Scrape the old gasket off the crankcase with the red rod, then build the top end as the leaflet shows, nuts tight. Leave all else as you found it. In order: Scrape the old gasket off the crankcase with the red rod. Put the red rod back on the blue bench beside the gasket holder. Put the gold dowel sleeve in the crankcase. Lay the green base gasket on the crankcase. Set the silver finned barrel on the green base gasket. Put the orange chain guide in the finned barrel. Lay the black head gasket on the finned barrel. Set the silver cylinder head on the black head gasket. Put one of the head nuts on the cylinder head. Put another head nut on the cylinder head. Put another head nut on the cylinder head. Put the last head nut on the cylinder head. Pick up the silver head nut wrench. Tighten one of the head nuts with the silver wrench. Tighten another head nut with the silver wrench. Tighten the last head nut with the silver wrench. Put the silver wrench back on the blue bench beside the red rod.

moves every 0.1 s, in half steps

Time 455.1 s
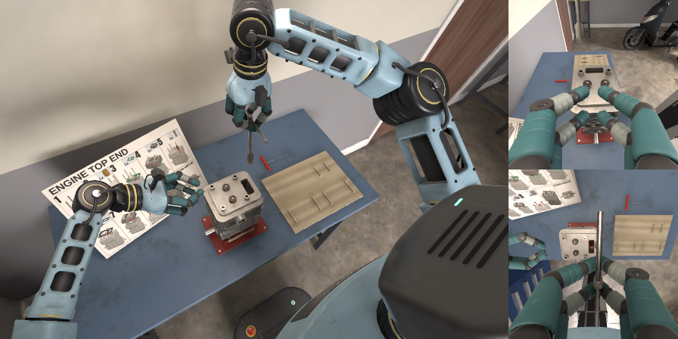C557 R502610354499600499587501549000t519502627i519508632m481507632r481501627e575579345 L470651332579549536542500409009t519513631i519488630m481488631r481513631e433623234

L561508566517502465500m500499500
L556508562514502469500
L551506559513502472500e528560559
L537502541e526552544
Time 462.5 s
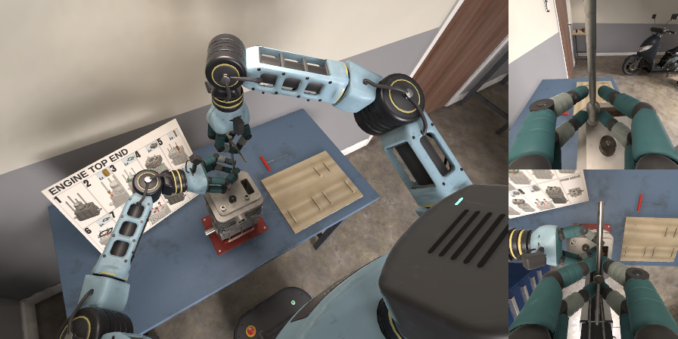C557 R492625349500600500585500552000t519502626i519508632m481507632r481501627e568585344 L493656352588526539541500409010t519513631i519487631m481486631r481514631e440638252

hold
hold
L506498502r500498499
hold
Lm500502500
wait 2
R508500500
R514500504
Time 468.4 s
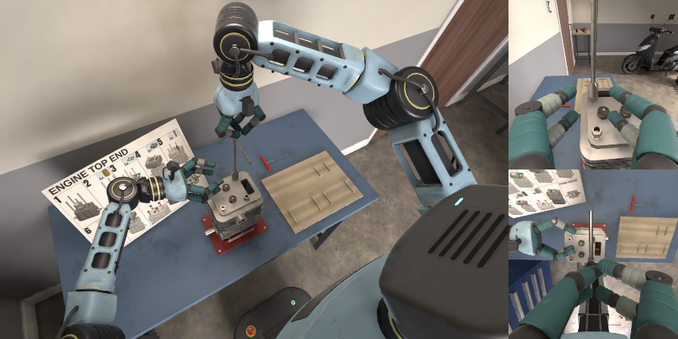C557 R496613351500600500585500552000t504505633i519511615m481510614r481490614e570579342 L481655346588526539541500409040t519528631i519472631m481472631r481528631e439638246

Rt497496500i500500491
Ri500501495m500502497r500499497
R507500498t498497500m500501498r500500498
R525506492
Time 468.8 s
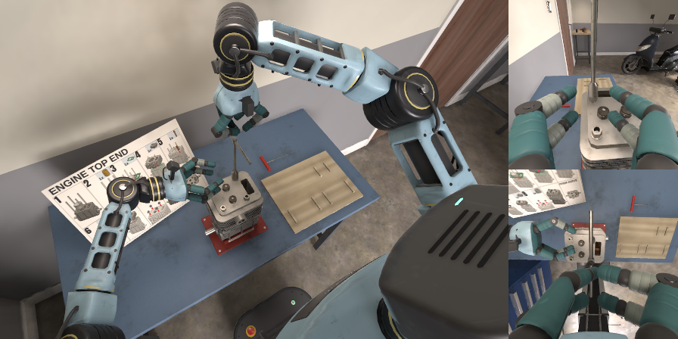C557 R496613351500600500585500552000t501501633i519512606m481513606r481487606e570579342 L481655346588526539541500409040t519528631i519472631m481472631r481528631e439638246

R547512487
R564520484
R569528483
R552536485
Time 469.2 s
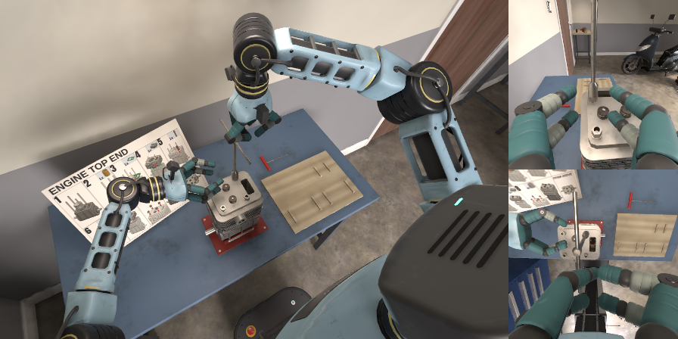C557 R504616349499600501585501552000t501500632i519512606m481513605r481488605e579580347 L481655346588526539541500409040t519528631i519472631m481472631r481528631e439638246

R527540484
R491532464498494499500
R459520444498488499500
R429508440498484499500
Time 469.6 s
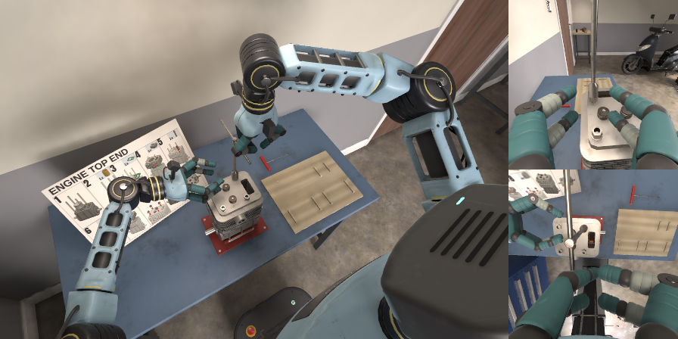C557 R505622344499600500584501554000t501500632i519512606m481513605r481488605e580582349 L481655346588526539541500409040t519528631i519472631m481472631r481528631e439638246

R411504460498482499500
R405502498500482500500
R410500535499480502500
R434500570501480502500
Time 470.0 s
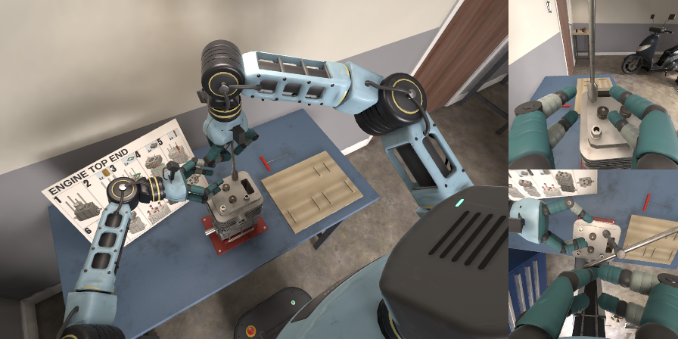C557 R490622341500600499578500563000t501501632i519512606m481513605r481488605e565583341 L481655346588526539541500409040t519528631i519472631m481472631r481528631e439638246

R464502592501480502500
R507502601501482502500
R544500594501482502500
R581496571501482502500
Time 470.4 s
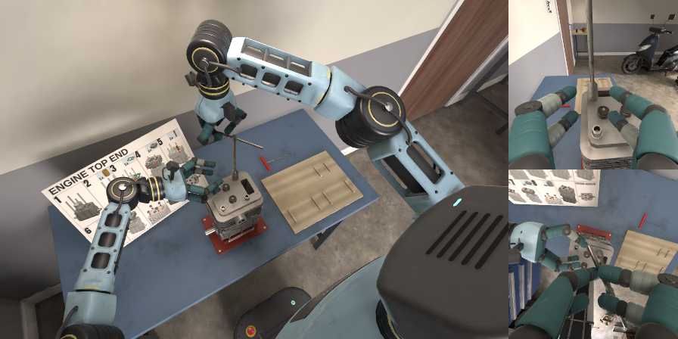C557 R487623356500600498571501571000t501500633i519512606m481513605r481488605e559586338 L481655346588526539541500409040t519528631i519472631m481472631r481528631e439638246

R603494539502482501500
R607494493502480501500
R598494451502480501500t500500499e606484546
R570496415500480500500
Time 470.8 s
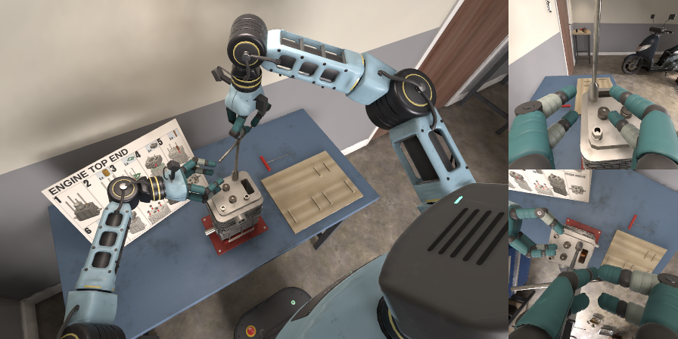C557 R502622359499600500562501578000t501500632i519512606m481513605r481488605e577585349 L481655346588526539541500409040t519528631i519472631m481472631r481528631e439638246

R538498394499482498500t500500499
R495500393499482498500t500501500
R457498404497482497500
R423498432498480499500
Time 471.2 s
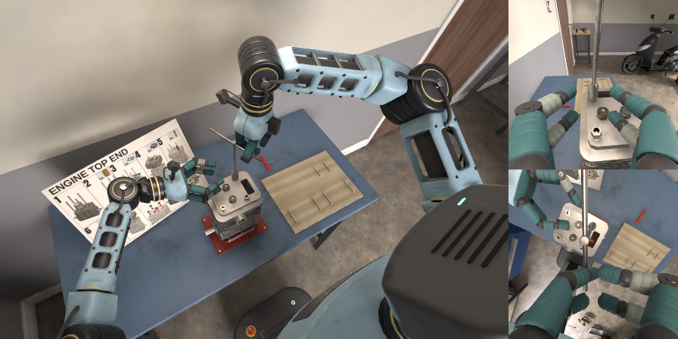C557 R504622343499600500554500584000t501501632i519512606m481513605r481488605e579583349 L481655346588526539541500409040t519528631i519472631m481472631r481528631e439638246

R405496467498480499500
R405498508498482499500t500499500
R416498546500482500500
R444500579501482502500t500499501
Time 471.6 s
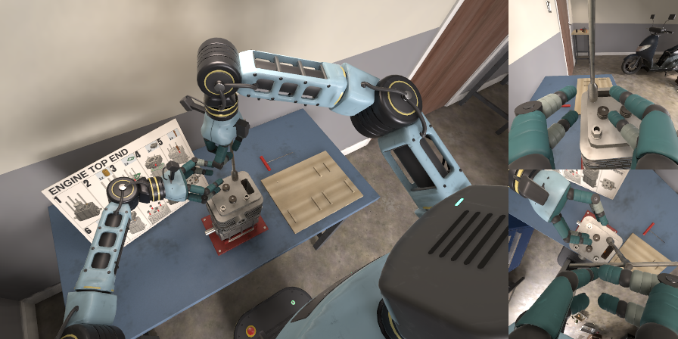C557 R489621341501600498544501590000t501501632i519512606m481513605r481488605e563584340 L481655346588526539541500409040t519528631i519472631m481472631r481528631e439638246

R476500601501480502500
R518502604501480502500t500499501
R556504593501482502500
R591506563501482502500
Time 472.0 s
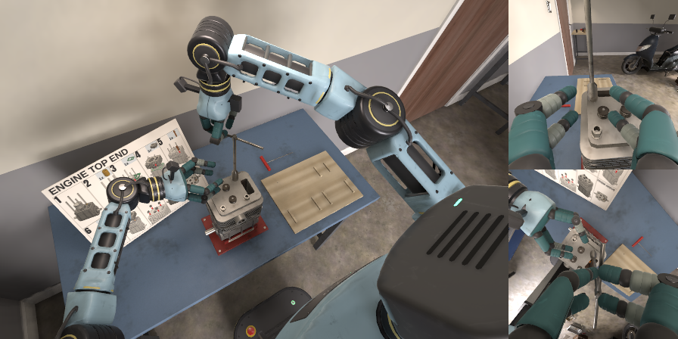C557 R486622355501600498535502594000t501500633i519512606m481513605r481488605e559586338 L481655346588526539541500409040t519528631i519472631m481472631r481528631e439638246

R611504527502482501500
R612502482502480501500
R600498443500482500500t500501499e606490544
R567496410500482500500e571488523
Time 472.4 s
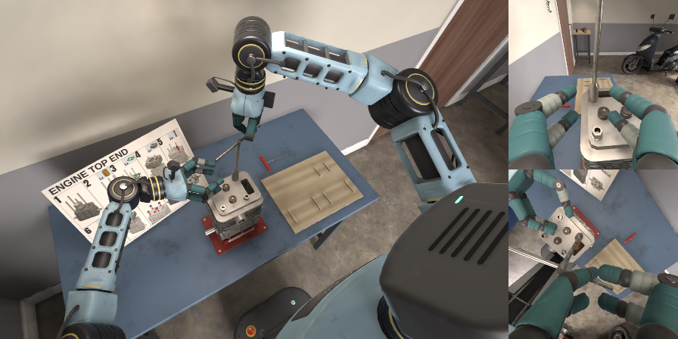C557 R504623358499600500524500597000t502500633i519512606m481513605r481488605e579586350 L481655346588526539541500409040t519528631i519472631m481472631r481528631e439638246

R530496392499482498500e528486503
R484498395499480498500
R447500410497480497500
R418500443498480499500t499499500
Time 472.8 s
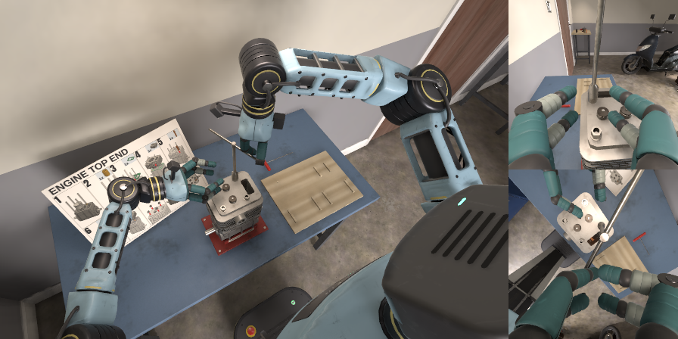C557 R505622342500600500513500599000t501501632i519512606m481513605r481488605e579583349 L481655346588526539541500409040t519528631i519472631m481472631r481528631e439638246

R400502480498482499500
R399502521499482502500
R412504553499482502500
R445504585501482502500
